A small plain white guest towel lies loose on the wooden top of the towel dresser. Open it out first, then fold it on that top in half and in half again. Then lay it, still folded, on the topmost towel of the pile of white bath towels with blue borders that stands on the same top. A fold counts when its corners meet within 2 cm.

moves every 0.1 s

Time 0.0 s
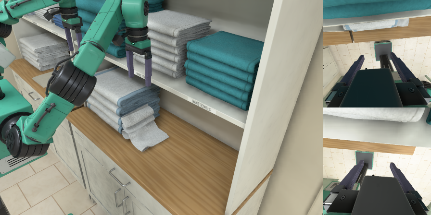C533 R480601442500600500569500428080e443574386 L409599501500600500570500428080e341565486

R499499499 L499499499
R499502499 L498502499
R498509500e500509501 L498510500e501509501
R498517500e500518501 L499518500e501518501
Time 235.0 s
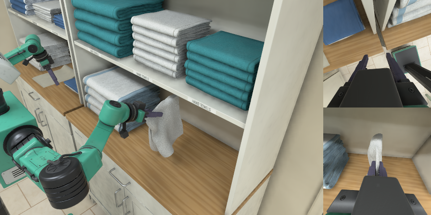C533 R497642455564544562570500428009e444615345 L355661554522597512549499413055e289632503

hold
R501499498
R504498495501502500500e503510499
R507498494501504500500e507518500
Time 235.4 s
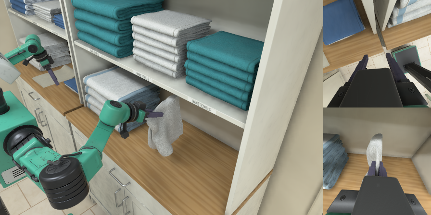C533 R498642454565544562569500428009e444616344 L355661554522597512549499413055e289632503

R508499494501505501500e510525502
R508500494500505501500e512532504
R507500495500505500500e515539508
R505501499500505500500
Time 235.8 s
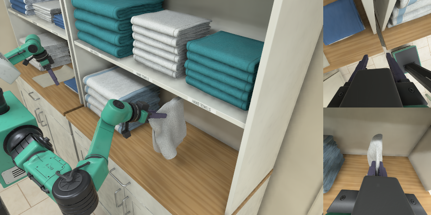C533 R501643452568545557564500423009e449628346 L355661554522597512549499413055e289632503

R502502506500504500500e517533518
R497504513500503501500e517529524
R491501521500501501500e518523530
R484499529500498501500e517518531
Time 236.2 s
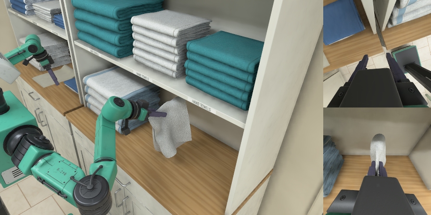C533 R500644458570546555562500421009e455640355 L355661554522597512549499413055e289632503

R478496533500496500500e516511533
R474494533500495500500e514506534
R475492529500495500500e511503529
R479493523501495501500e507500523
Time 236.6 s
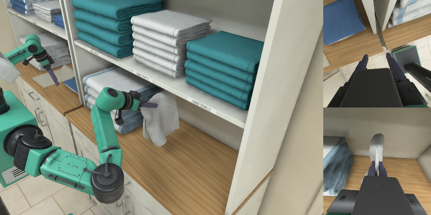C533 R491642472566547559567500426009e461643369 L355661555522597512549499413055e289632503

R486495514501496501500e504499514
R493497505e502498506
hold
hold
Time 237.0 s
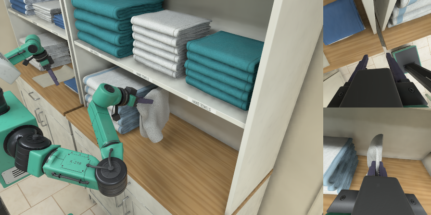C533 R487641476564547561569500428009e463643373 L355661554522597512549499413055e289632503

hold
hold
R499499499500499500500
hold
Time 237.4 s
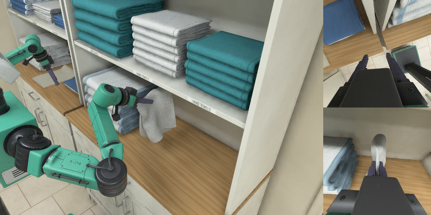C533 R487641476563547561569500428009e463643373 L355661554522597512549499413055e289632503

hold
hold
hold
hold
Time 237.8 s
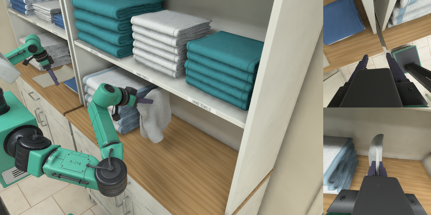C533 R487641476563547561570500428009e462643373 L355661554522597512549499413055e289632503

hold
hold
hold
hold
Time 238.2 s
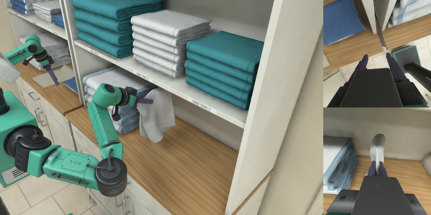C533 R487641476563547561570500428009e463643373 L355661554522597512549499413055e289632503

hold
hold
hold
hold
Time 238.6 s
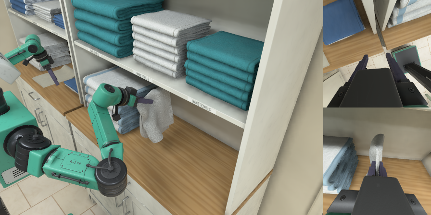C533 R487641476563547561570500428009e463643373 L355661554522597512549499413055e289632503

hold
hold
hold
hold
